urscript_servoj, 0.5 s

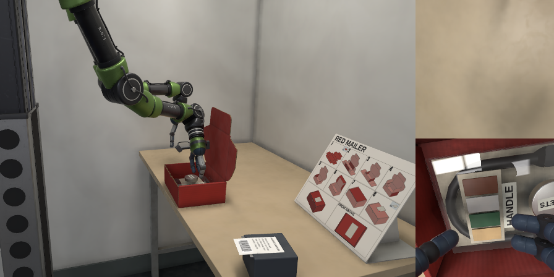R joints -31 20 55 -34 -96 -53, 508 -38 89, 6 0 -100, 3 100 0, 51, tips 0 -34 131, 12 34 133, -12 33 133. L joints 17 15 73 4 -108 -13, 560 327 147, 38 -10 -92, -92 -13 -37, 126, tips 0 90 136, 12 -89 137, -12 -89 137. Torso joints 834. Base. Camera 136 -1285 553, 30 92 -24, 95 -30 2
servoj([-0.5480, 0.3487, 0.9660, -0.5993, -1.6791, -0.9199]) # right
rq_move(152) # right
set_thumb([0.000, -0.034, 0.131]) # right
set_index([0.012, 0.034, 0.133]) # right
set_middle([-0.012, 0.033, 0.133]) # right
servoj([0.2906, 0.2684, 1.2827, 0.0722, -1.8906, -0.2191]) # left
rq_move(0) # left
set_thumb([0.000, 0.090, 0.136]) # left
set_index([0.012, -0.089, 0.137]) # left
set_middle([-0.012, -0.089, 0.137]) # left
set_torso([0.834])
set_base([0.000, 0.000, 0.0000])

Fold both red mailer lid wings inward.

servoj([-0.5243, 0.1631, 1.3605, -0.5153, -1.8037, -0.7297]) # right
rq_move(151) # right
set_index([0.012, 0.035, 0.134]) # right
servoj([0.3218, 0.2304, 1.3174, 0.2259, -1.8822, -0.1504]) # left
set_index([0.012, -0.088, 0.138]) # left
set_middle([-0.012, -0.089, 0.138]) # left
